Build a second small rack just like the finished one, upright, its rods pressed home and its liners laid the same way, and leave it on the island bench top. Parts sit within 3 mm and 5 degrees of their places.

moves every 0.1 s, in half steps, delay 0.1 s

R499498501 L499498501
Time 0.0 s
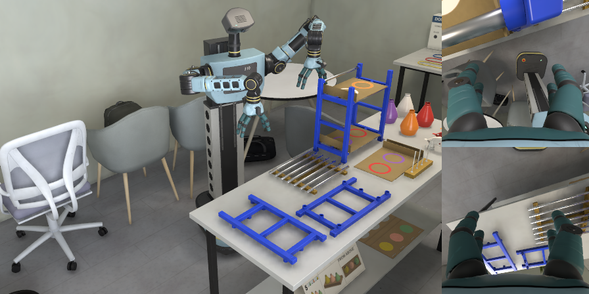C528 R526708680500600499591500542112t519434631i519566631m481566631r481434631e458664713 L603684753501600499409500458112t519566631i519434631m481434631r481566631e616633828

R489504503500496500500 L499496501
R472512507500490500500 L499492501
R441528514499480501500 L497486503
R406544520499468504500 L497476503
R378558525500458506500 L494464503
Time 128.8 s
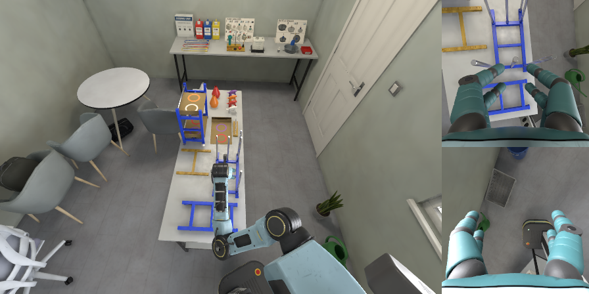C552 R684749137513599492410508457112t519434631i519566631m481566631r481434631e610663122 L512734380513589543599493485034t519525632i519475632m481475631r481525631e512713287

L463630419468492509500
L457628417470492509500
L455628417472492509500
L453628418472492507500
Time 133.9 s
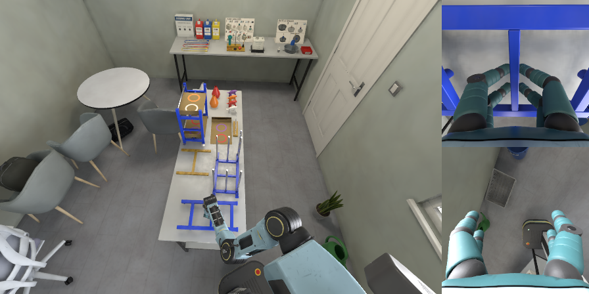C552 R684749137513599492410508457112t519434631i519566631m481566631r481434631e610663122 L491802347499600502600501495008t519510631i519487631m481487631r481511631e519717281

L502366508504528500500e465460457
L502350510506536500500e459452459
L502342510506542500500
L504336512506546500500
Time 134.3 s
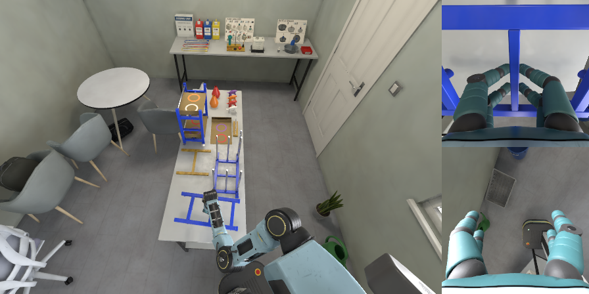C552 R684749137513599492410508457112t519434631i519566631m481566631r481434631e610663122 L491783348499600504599502484008t519510631i519487631m481487631r481511631e515713276

L504334512506548498500e467460485
L506336514506548498500e470466497
L507338516506548500500e466466507
L515354531506550500500e457462523
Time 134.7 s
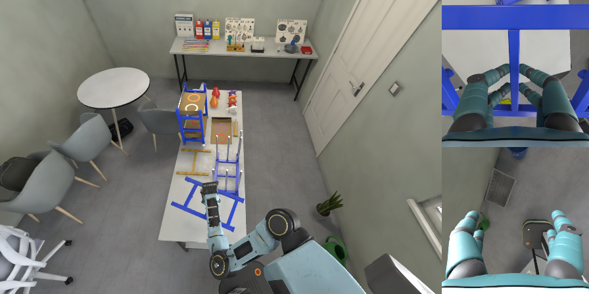C552 R684749137513599492410508457112t519434631i519566631m481566631r481434631e610663122 L492757350500600508591503459008t519510631i519487631m481487631r481511631e509705272

L532376553504556502500
L549406582502562504500
L564432608500566504500
L567452630500566504500
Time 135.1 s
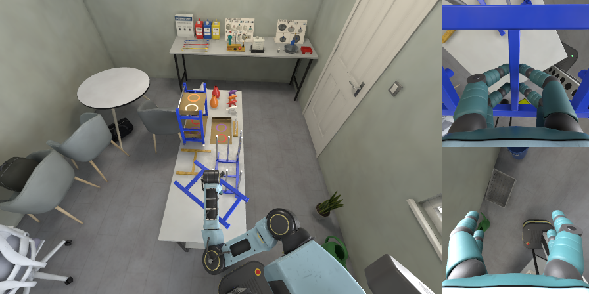C552 R684749137513599492410508457112t519434631i519566631m481566631r481434631e610663122 L497734359502599511572506431008t519510631i519487631m481487631r481511631e500699283

L559464644502562506500
L547470654502560506500
L535474659502556506500
L532476663500554504500e522470661
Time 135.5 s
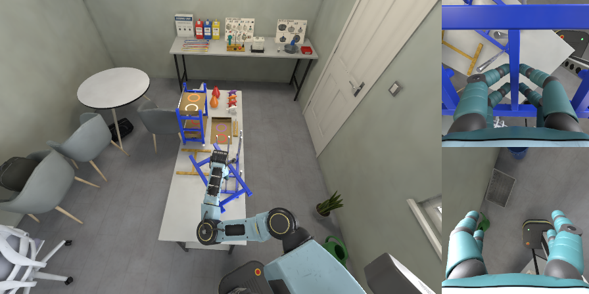C552 R684749137513599492410508457112t519434631i519566631m481566631r481434631e610663122 L506729379503599510548507412008t519510631i519487631m481487631r481511631e496695301

L534478665498552504500t500480489i500533479e540462665
L540482663494552504500
L543484659492550506500
L541494639490544506500
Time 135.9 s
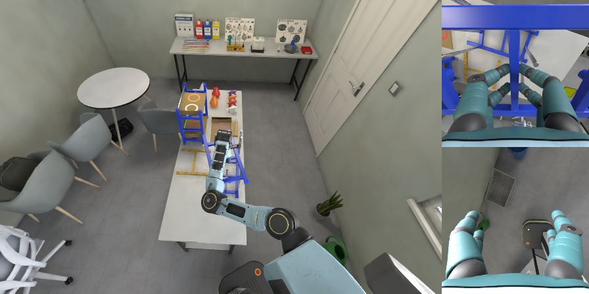C552 R684749137513599492410508457112t519434631i519566631m481566631r481434631e610663122 L512725408504600505516504401007t519510630i519487631m481487631r481511631e504686335

L534506607494534506500
L520514569498522504500
L509518536500512504500
L500514512
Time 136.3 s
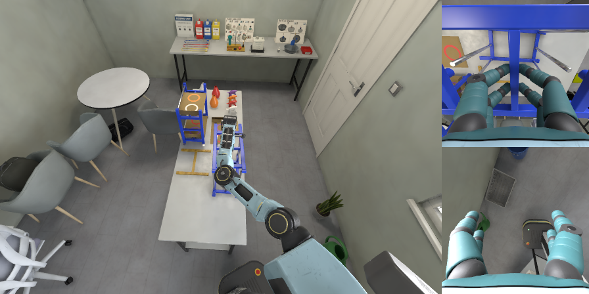C552 R684749138513599491410508457112t519434631i519566631m481566631r481434631e610663122 L517727424502600499498499400007t519510630i519487631m481487631r481511631e513678348

L498510502
hold
hold
L500500500502500500500
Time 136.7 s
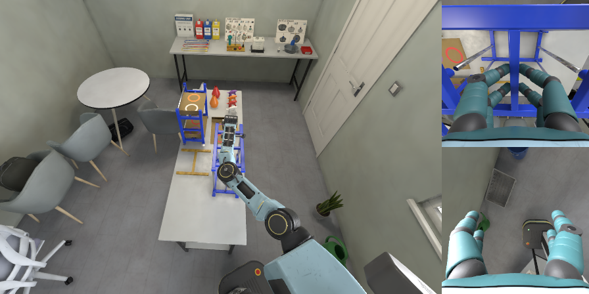C552 R684749137513599492410508457112t519434631i519566631m481566631r481434631e610663122 L518729426501600499496499400007t519510630i519487631m481487631r481511631e515677350

hold
L500498498
hold
hold
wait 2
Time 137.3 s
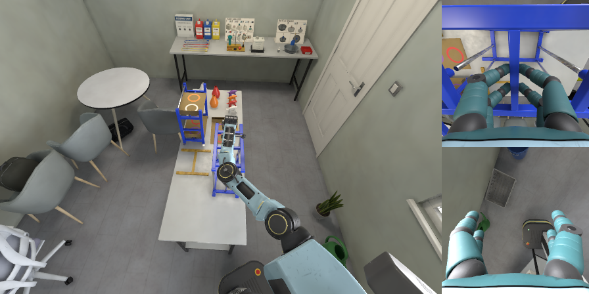C552 R684749137513599491410508457112t519434631i519566631m481566631r481434631e610663122 L518729426501600500496500400007t519510630i519487631m481487631r481511631e515678349

L500496498
L500496496
Lt500481490r500470481
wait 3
L500498498
L500502494502500500500
L498504492502502500500
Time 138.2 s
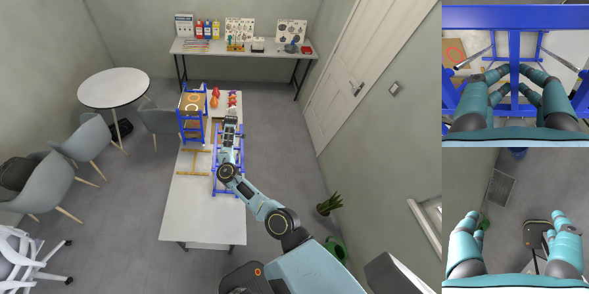C552 R684749137513599491410508457112t519434631i519566631m481566631r481434631e610663122 L517729426501600500496500400008t519510630i519487631m481487631r481511631e514678349

L498508490504504498500
L498510490504504498500
L498512490e494520486
L500512492502502500500e498520490
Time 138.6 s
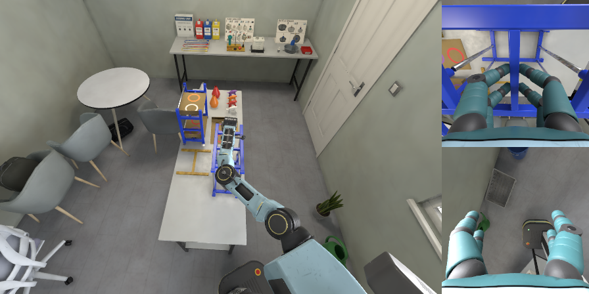C552 R684749137513599491410508457112t519434631i519566631m481566631r481434631e610663122 L517730425502600502494502400008t519510630i519487631m481487631r481511631e512680347

L500512494
L502512498
L500514498
L500514498
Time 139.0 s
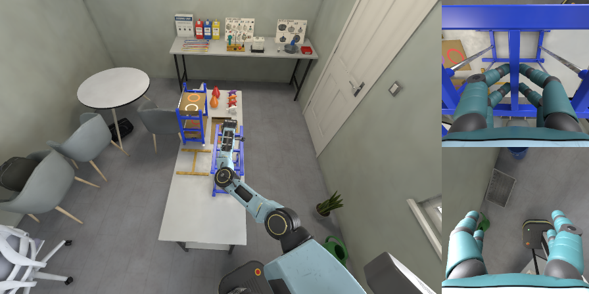C552 R684749137513599491410508457112t519434631i519566631m481566631r481434631e610663122 L517732424502600502493502400008t519510630i519487631m481487631r481511631e512682346

L500514498
L500512498
L500510500
L500508500
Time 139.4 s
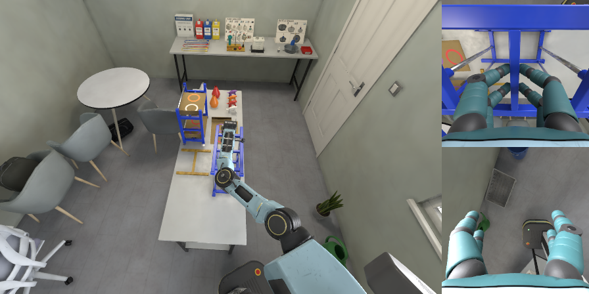C552 R684749137513599492410508457112t519434631i519566631m481566631r481434631e610663122 L517735424502600502493502400008t519511630i519487631m481487631r481511631e513683346

L500506500
L498508500
L498512500
L498512500
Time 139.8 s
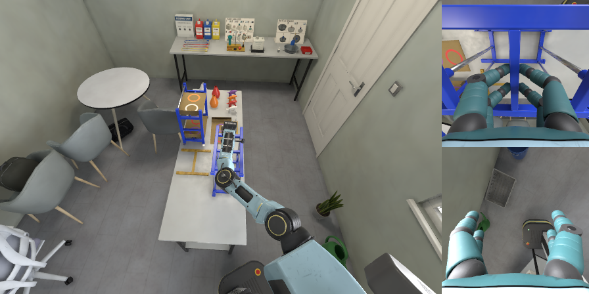C552 R684749137513599492410508457112t519434631i519566631m481566631r481434631e610663122 L517735424502600503493503400007t519511630i519487631m481487631r481511631e513683346

L498514500
L498500502
Lt500481491
hold
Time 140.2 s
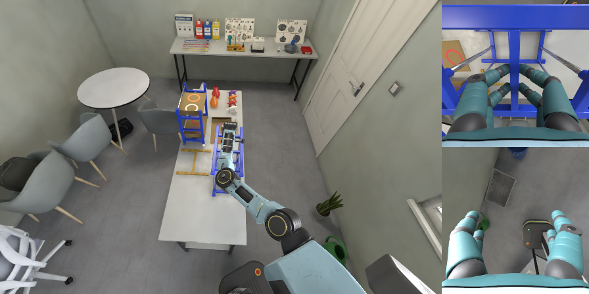C552 R684749137513599492410508457112t519434631i519566631m481566631r481434631e610663122 L517735424502600503493503400007t519510630i519487631m481487631r481511630e513683346

hold
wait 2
L498498498
L498492498
L498480502504500500500
